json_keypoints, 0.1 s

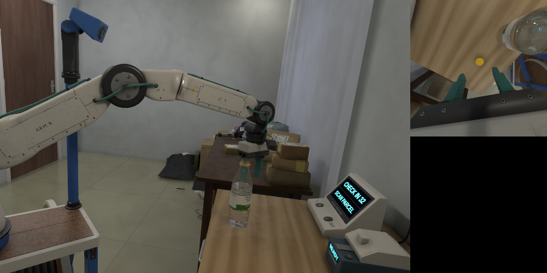R 451 731 125, 0 0 -100, 4 -100 0, 60. Camera 1047 46 444, -77 61 -21, 60 79 9
{"arm": {"points": [451.5, 731.6, 244.9, 449.9, 771.4, 124.8, 452.8, 691.1, 125.0]}}

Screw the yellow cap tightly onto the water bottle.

{"arm": {"points": [453.5, 732.8, 208.7, 441.0, 770.5, 88.5, 465.9, 694.2, 88.8]}}
